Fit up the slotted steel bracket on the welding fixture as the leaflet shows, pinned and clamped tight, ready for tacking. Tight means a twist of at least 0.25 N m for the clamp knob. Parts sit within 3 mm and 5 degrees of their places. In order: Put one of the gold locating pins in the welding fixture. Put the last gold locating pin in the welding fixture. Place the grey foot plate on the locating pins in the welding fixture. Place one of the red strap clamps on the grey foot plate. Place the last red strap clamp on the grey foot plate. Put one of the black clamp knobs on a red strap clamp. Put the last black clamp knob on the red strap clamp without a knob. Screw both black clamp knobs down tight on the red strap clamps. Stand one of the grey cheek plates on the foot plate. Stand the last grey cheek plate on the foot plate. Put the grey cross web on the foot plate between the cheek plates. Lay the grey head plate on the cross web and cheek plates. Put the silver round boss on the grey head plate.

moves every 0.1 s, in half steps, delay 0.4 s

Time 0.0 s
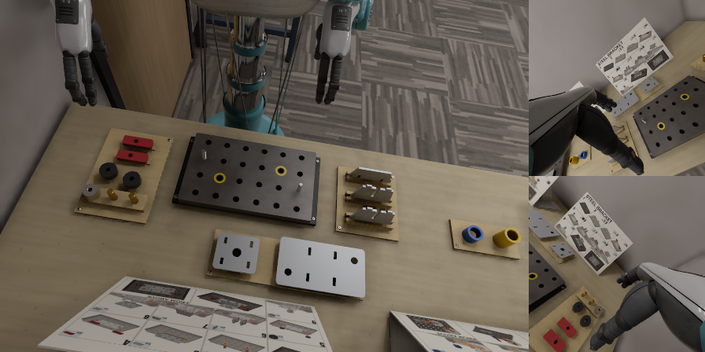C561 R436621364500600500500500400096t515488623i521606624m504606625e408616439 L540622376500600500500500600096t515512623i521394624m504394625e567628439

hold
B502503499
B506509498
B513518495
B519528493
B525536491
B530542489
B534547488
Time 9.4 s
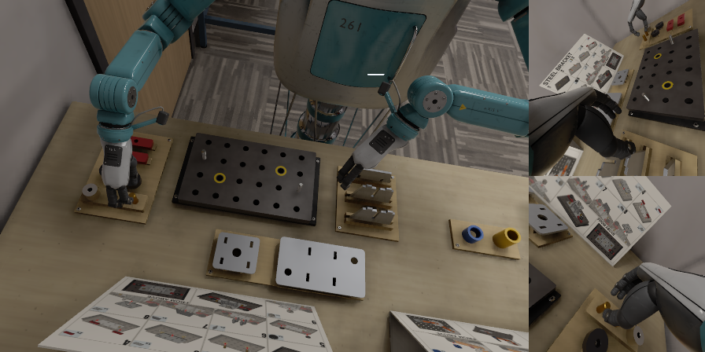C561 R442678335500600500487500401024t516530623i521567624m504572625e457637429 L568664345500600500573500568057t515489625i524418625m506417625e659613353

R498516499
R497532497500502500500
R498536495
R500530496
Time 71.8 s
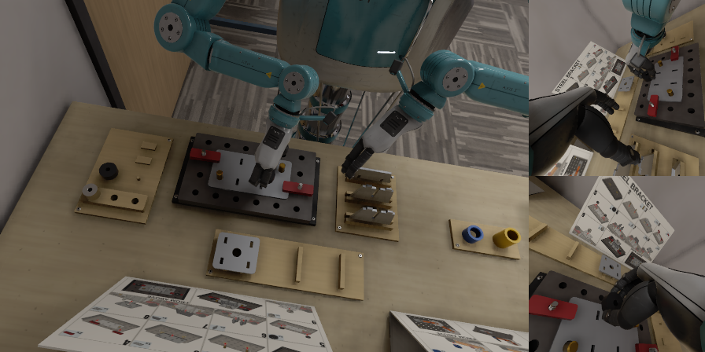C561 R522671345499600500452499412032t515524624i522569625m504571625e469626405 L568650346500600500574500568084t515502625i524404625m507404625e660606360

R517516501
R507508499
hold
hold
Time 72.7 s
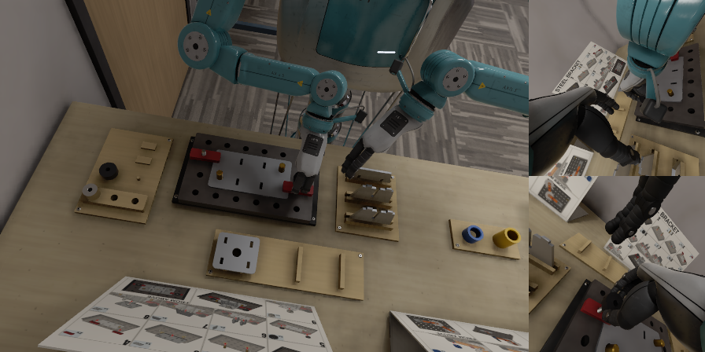C561 R541674345499600500469500405032t515524624i522569625m504571625e481630399 L568649346500600500574500568084t515502625i524404625m507404625e660606360

hold
R502502501
R500506500
R499510502
R499512502
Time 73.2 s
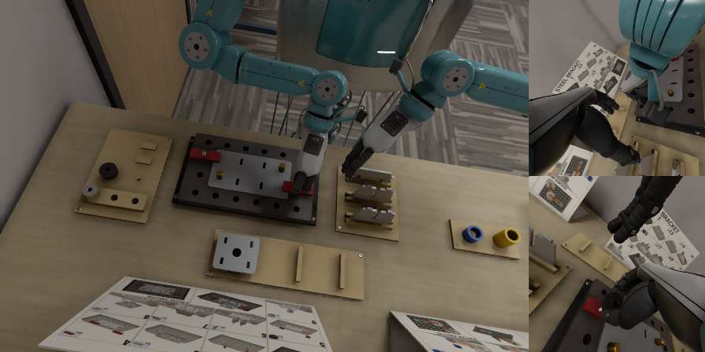C561 R541674345500600500469500405032t515524624i522569625m504571625e482630399 L568649346500600500574500568084t515502625i524404625m507404625e660606360

R498514499
R498516499
R499514502
R499508502
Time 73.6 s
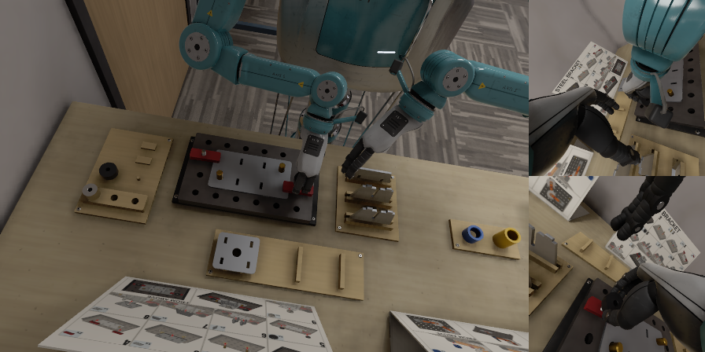C561 R541676346500600500469500405032t515524624i522569625m504571625e482630400 L568649345500600500574500568084t515502625i524404625m507404625e660606360

R499506502499500502500
hold
hold
hold
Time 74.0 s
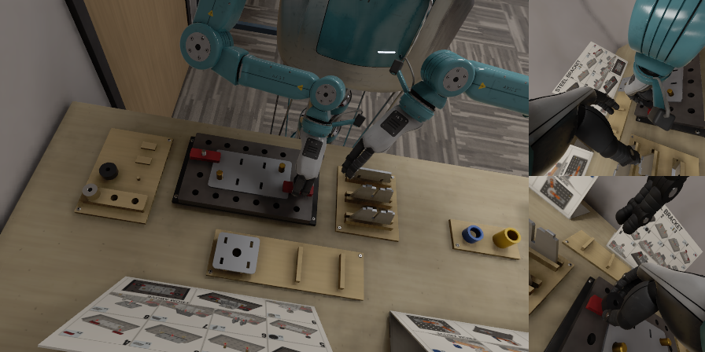C561 R541678345500600500470500405031t516524624i522569625m504571625e482631400 L568649346500600500574500568084t515502625i524404625m507404625e660606360

Rt501519495i498488497m501492498
Rt501500500i500499500m500499500
Rt500499500i500501500m500501500
Rt500499500i501501500m500502500
Rt500499500i500502500m500502500
Rt500498500i500502500m500502500
Rt500491500i499509500m500508500
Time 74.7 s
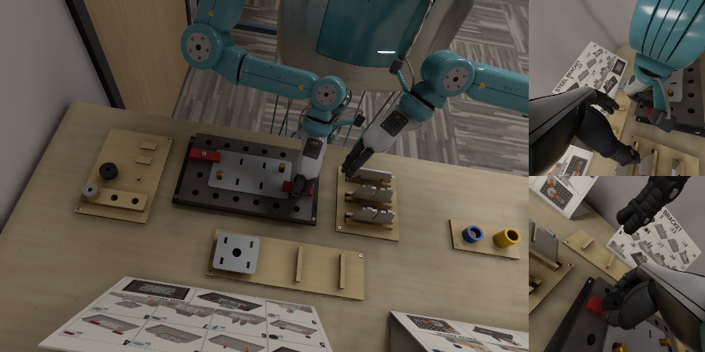C561 R541678345499600499470499405034t516522624i522570625m504572625e482631400 L568649346500600500574500568084t515502625i524404625m507404625e660606360

Rt500490500i499514500m500510500
Ri499508500m500506500
Ri499502500
Rt500499500
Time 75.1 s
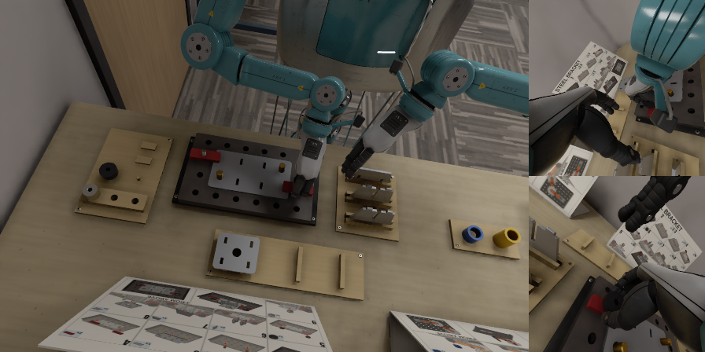C561 R541679346499600500470499405039t516520624i522574625m504575625e482631401 L568649346500600500574500568084t515502625i524404625m507404625e660606360

hold
R494486500i500499500
R485462500
R458456502500504500500
R420474506501508498500e433474520
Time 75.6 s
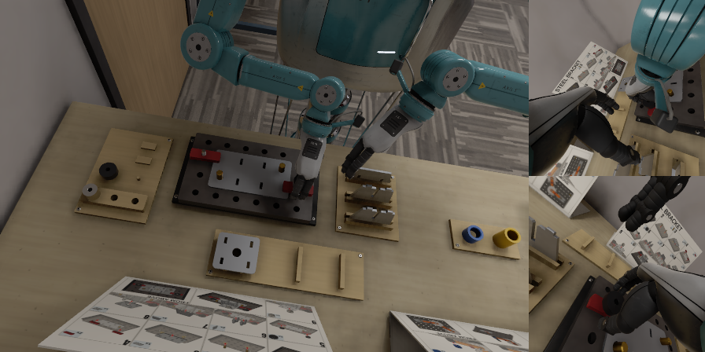C561 R541679346499600500470499405057t515511624i521583625m504583626e482631401 L568649346500600500574500568084t515502625i524404625m507404625e660606360

R392494510501512498500e414464536
R380504509500514500500e413458544
R378506506500514500500e417454548
R376504507500512500500e420446552
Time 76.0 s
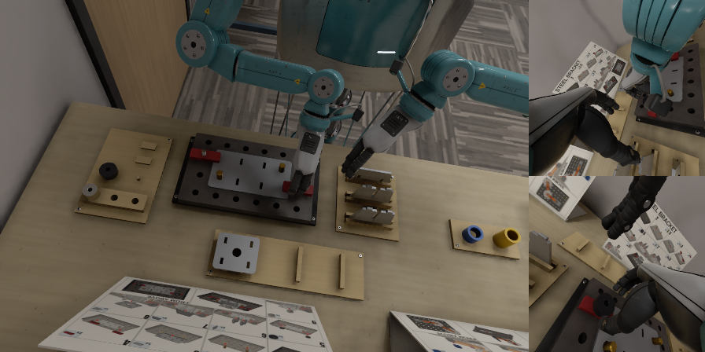C561 R537673346499600500469499405057t515511624i521582625m504583626e479629401 L568649345500600500574500568084t515502625i524404625m507404625e660606360

R376500512500512500500e424438553
R375496514500512500500e432432550
R380498513500512500500e440430547
R381498510500514500500
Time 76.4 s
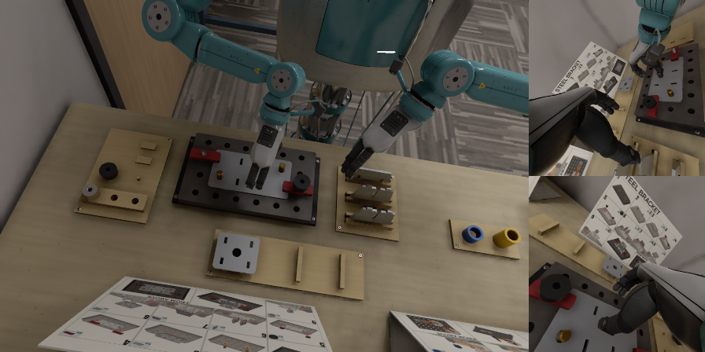C561 R513673347500600500460500408057t515511624i521582625m504583626e461621410 L568649346500600500574500568084t515502625i524404625m507404625e660606360

R381500510500514500500
R377498510500514500500
R374500511500512500500
R373502508500512500500
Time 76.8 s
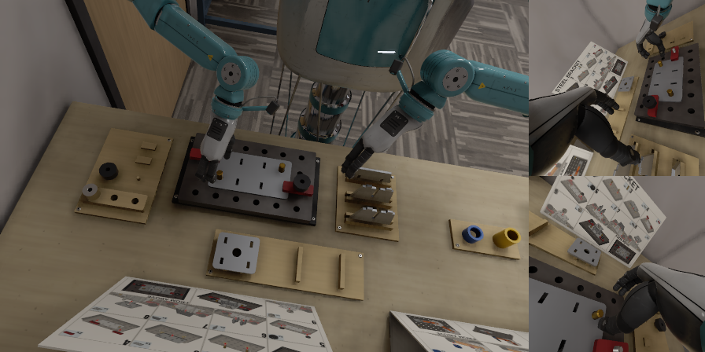C561 R488672350500600500452500412057t515511624i521582625m504583626e446607420 L568650346500600500574500568084t515502625i524404625m507404625e660606360

R377506505500514500500
R378510502500516500500
R385522500500518500500
R395538498499520502500
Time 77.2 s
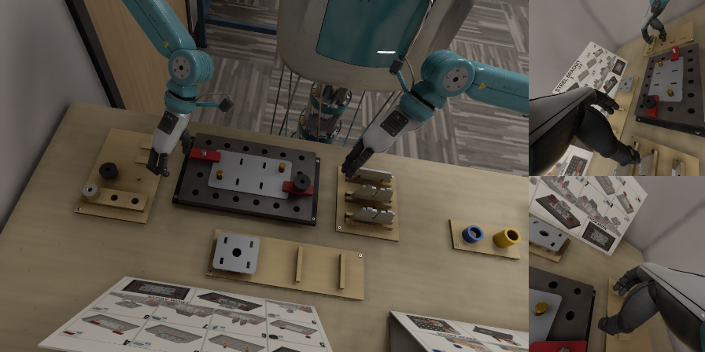C561 R462672352500600500444500417057t515511624i521582625m504583626e439593428 L568649346500600500574500568084t515502625i524404625m507404625e660606360

R416544498499520502500
R442538498500516500500
R468526500500510500500
R485516500499506502500
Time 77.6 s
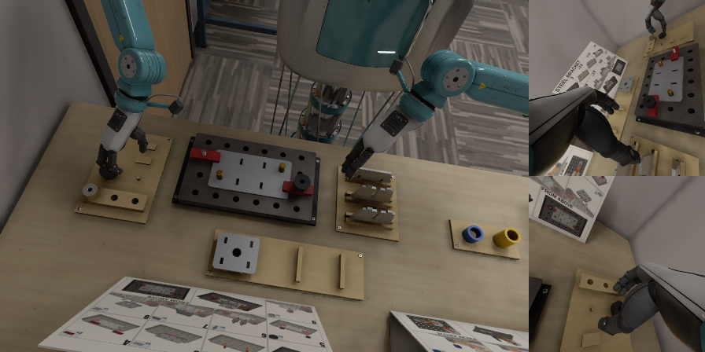C561 R437675353501600500435500424057t515511624i521582625m504583626e437586431 L568649346500600500574500568084t515502625i524404625m507404625e660606360

hold
hold
hold
hold
